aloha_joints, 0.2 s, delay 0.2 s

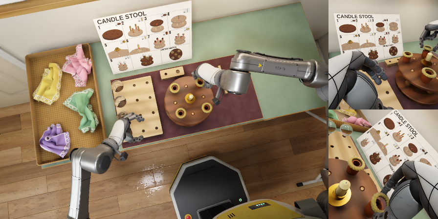R joints 80 46 -69 95 -115 62 -138, 650 -22 177, 2 -1 -100, 88 48 1, 24, tips 14 22 134, 17 76 136, 7 48 70, -11 45 62. L joints 14 68 -7 107 -83 58 -160, 529 283 192, -13 -60 -79, -98 20 0, 55, tips 13 -15 134, 26 -86 135, 7 -86 136, -11 -43 71. Torso joints 686. Base. Camera 423 217 1087, 17 -6 -98, -30 -95 0
[0.248, 1.191, -0.117, 1.864, -1.440, 1.014, -2.800, 0.53, 0.013, -0.015, 0.134, 0.026, -0.086, 0.135, 0.007, -0.086, 0.136, -0.011, -0.043, 0.071, 1.400, 0.798, -1.202, 1.654, -2.007, 1.086, -2.417, 0.23, 0.014, 0.022, 0.134, 0.017, 0.076, 0.136, 0.007, 0.048, 0.070, -0.011, 0.045, 0.062, 0.686, 0.000, 0.000, 0.000]

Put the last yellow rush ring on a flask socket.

[0.248, 1.191, -0.117, 1.864, -1.440, 1.014, -2.799, 0.53, 0.012, -0.015, 0.134, 0.026, -0.086, 0.135, 0.007, -0.086, 0.136, -0.011, -0.044, 0.071, 1.400, 0.784, -1.215, 1.637, -2.005, 1.101, -2.419, 0.09, 0.014, 0.030, 0.133, 0.017, 0.070, 0.135, 0.007, 0.048, 0.070, -0.011, 0.045, 0.062, 0.686, 0.000, 0.000, 0.000]
